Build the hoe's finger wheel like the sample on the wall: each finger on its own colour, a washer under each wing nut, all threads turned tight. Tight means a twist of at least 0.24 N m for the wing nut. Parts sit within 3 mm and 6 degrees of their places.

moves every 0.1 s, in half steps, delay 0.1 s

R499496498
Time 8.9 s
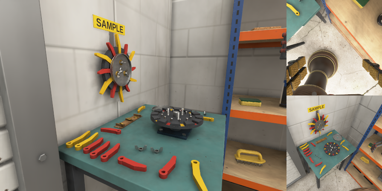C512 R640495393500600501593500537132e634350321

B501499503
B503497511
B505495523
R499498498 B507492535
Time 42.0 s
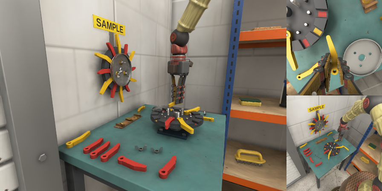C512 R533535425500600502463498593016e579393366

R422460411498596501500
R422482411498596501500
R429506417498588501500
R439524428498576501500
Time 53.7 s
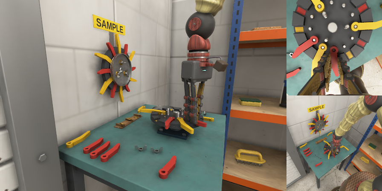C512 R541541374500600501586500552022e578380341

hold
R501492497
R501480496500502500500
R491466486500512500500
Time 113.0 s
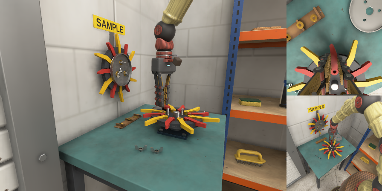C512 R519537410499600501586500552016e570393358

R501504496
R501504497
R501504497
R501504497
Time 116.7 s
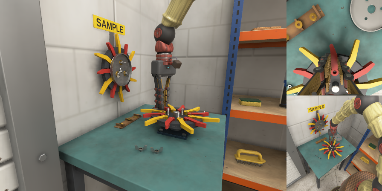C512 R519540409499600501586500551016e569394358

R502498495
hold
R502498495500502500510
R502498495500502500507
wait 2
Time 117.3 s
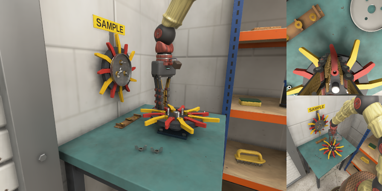C512 R519541409499600501586500551020e569394358

R501496497500500500500
hold
R500492500
R501480502
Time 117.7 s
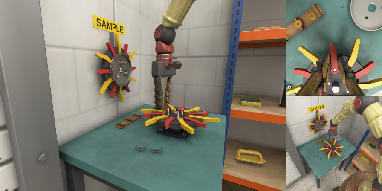C512 R519540409499600501586500551023e569394358

R501466510500494500540
R506458534500484500540
R507462563500474500540
R510484596500462500540
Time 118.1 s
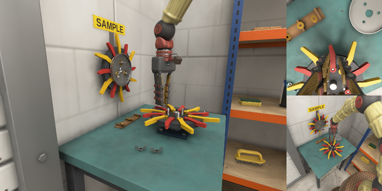C512 R520533417499600501580500560025e572392360

R513516616500452500540
R512546621502450499536
R512564606502456499500
R510570571503470501500
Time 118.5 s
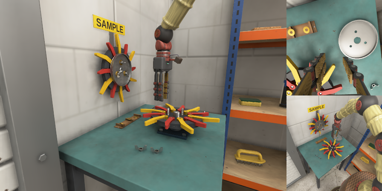C512 R522540439500600500558500581054e571408375

R507560538503482501500
R502536512
R501514502
R501504497
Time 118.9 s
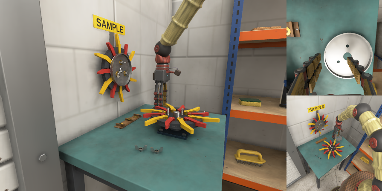C512 R523551447500600500548500588068e571417379

hold
hold
hold
R501498497
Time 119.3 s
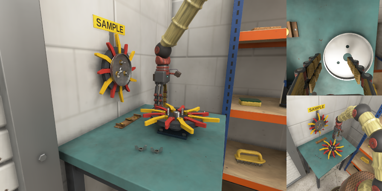C512 R523552447500600501548500587068e571417379

R501500496
R501508496
R501516497
R503522497
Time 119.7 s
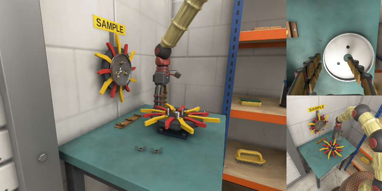C512 R523555447500600501548500587068e570419380

R501520497
R501512497
R501502497
R501498497
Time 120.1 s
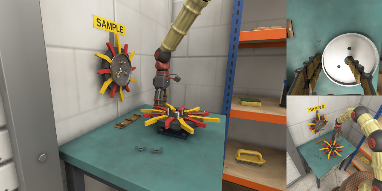C512 R523558447500600501548500587068e570421381

hold
R501498497500500500490
R501498497500500500490
R501498497500500500490
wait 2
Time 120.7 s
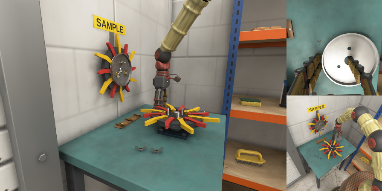C512 R523558447500600501548500587066e570421381

R501500497500500500490
hold
hold
R501500496500498500493
R501500496500498500504
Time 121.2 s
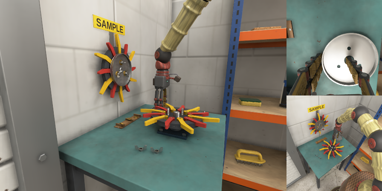C512 R523557447500600501548500588061e570421381

hold
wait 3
R503500497
R504500499
R507500502
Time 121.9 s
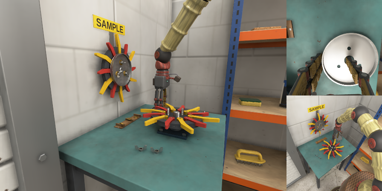C512 R523557447500600501548499588061e570421381

R515500512
R522500522
R528500531
R530500532
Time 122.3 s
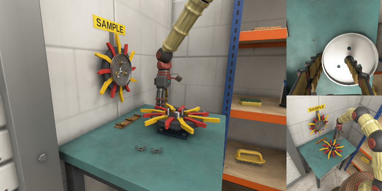C512 R527557452500600501548500588061e572422383

R530500530
R526500525
R516500516
R511500507
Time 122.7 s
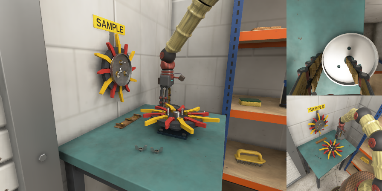C512 R531557457500600501548500588061e575424386

hold
R504500499
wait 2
R504500501
R508500506
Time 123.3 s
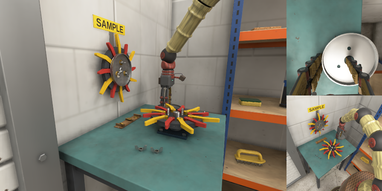C512 R532557458500600501548500588061e575425386

R516500516
R523500524
R529500528
R528500526
